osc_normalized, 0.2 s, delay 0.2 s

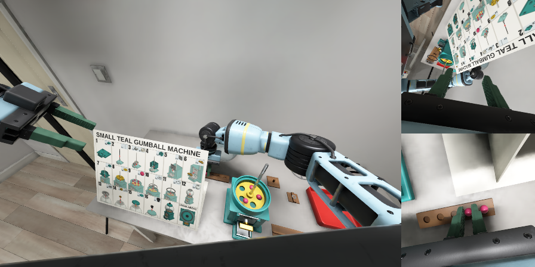R 453 -58 22, -26 9 -96, 31 95 0, 15. L 359 238 371, 11 -66 -74, 99 17 0, 59. Base. Camera 116 -7 574, 74 -6 -67, -8 -100 0

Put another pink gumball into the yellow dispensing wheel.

[-0.010, -0.017, 0.083, 0.000, 0.013, 0.015, 0.84, 0.000, 0.000, 0.000, 0.000, 0.000, 0.000, -0.08, 0.000, 0.000, 0.000]
